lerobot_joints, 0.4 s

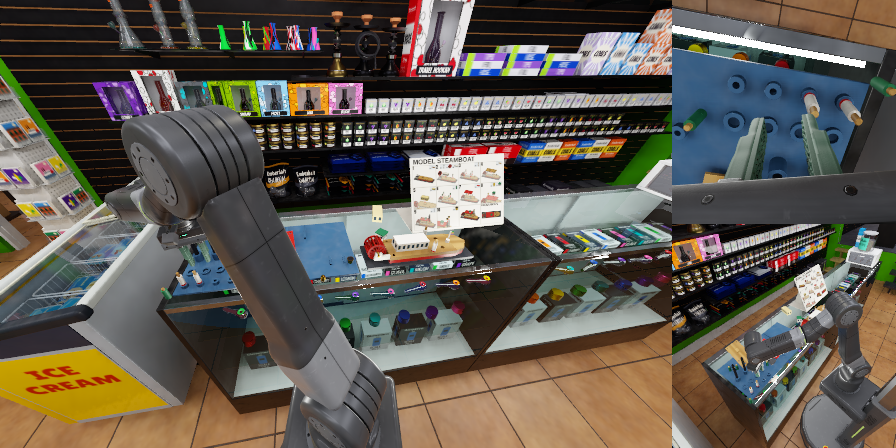R joints -63 33 74 0 74 35, 354 434 115, 0 -1 -100, -47 88 -1, 30. Torso joints 480. Head 4 36. Camera -82 9 579, 81 5 -59, 7 -100 0
{"j1.pos": -63.1, "j2.pos": 32.7, "j3.pos": 74.2, "j4.pos": -0.5, "j5.pos": 73.5, "j6.pos": 35.4, "grip.pos": 27, "t1.pos": 480.0, "pan.pos": 4.0, "tilt.pos": 36.0}

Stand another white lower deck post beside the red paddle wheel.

{"j1.pos": -65.3, "j2.pos": 35.9, "j3.pos": 70.9, "j4.pos": -0.2, "j5.pos": 73.4, "j6.pos": 37.5, "grip.pos": 27, "t1.pos": 480.0, "pan.pos": 4.1, "tilt.pos": 36.0}
